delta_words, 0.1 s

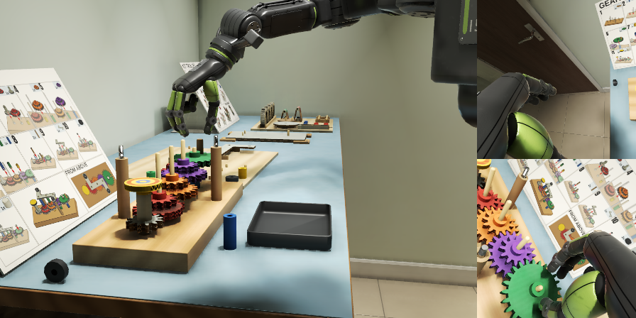R -84 138 962, 0 100 0, -92 0 -40, 32, tips 15 23 124, 24 71 125, 7 70 126, -10 40 66, -21 39 59. L 32 -165 588, 0 100 0, 93 0 36, 96, tips 15 12 123, 21 -106 124, 4 -106 125, -13 -107 122, -28 -104 102. Base. Camera 1108, 0 20 98, 100 0 0

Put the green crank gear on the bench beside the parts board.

R left 1 down 7 cw 4 close 1t500500500i500500500m500500500r500500500l500500500 L right 0 B500500500
